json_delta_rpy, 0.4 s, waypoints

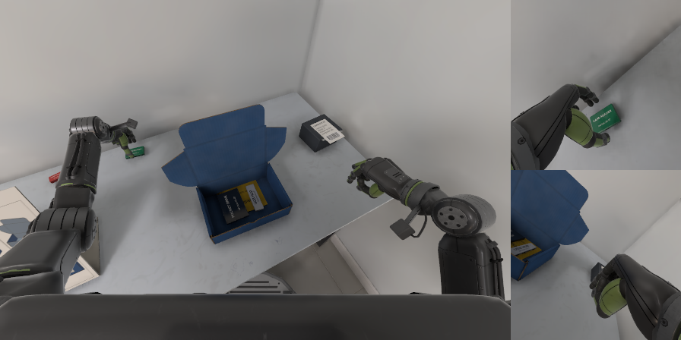R 376 -263 962, 38 19 -91, 81 42 42, 0, tips 21 44 81, 17 48 124, 6 43 74, -10 40 66, -22 39 60. L 607 487 836, 0 0 -100, -94 -33 0, 66, tips 15 -6 124, 23 -87 125, 6 -87 125, -10 -40 66, -21 -39 59. Base. Head 0 55. Camera 94 1 1418, 57 0 -82, 0 -100 0

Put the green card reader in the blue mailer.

{"right": {"position": {"x": -1.0, "y": -0.2, "z": 0.4}, "rotation": {"roll": 0.0, "pitch": -0.1, "yaw": 0.0}, "thumb": {"thumb_x": 0.2, "thumb_y": 0.4, "thumb_z": 0.3}, "index": {"index_x": 0.0, "index_y": 0.2, "index_z": 0.0}, "middle": {"middle_x": -0.1, "middle_y": -0.1, "middle_z": 0.3}, "ring": {"ring_x": 0.0, "ring_y": -0.7, "ring_z": 0.3}, "little": {"little_x": -0.3, "little_y": -0.7, "little_z": 0.1}}, "left": {"position": {"x": -1.0, "y": 1.6, "z": -20.2}, "rotation": {"roll": 0.2, "pitch": -0.3, "yaw": 0.0}, "index": {"index_x": 0.0, "index_y": -0.6, "index_z": -0.2}, "middle": {"middle_x": 0.0, "middle_y": -0.1, "middle_z": 0.0}, "little": {"little_x": -0.7, "little_y": 0.0, "little_z": 0.0}}, "base": {"forward": 0.2, "left": 0.1, "turn_left": 0.0}}
